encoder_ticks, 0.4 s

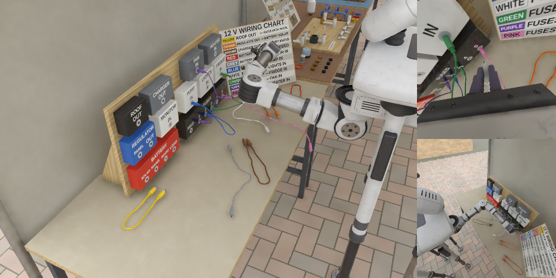R joints -13 101 91 100 115 88 121, 777 -307 158, 58 4 -81, -39 -86 -32, 12. Torso joints 648. Base. Camera 145 1166 1051, 39 -69 -61, -88 -46 -4
1906,3202,3081,3182,3351,3051,3427,12,648,0,0,2048

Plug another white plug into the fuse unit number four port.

1929,3193,3156,3166,3378,3108,3358,0,648,0,0,2048
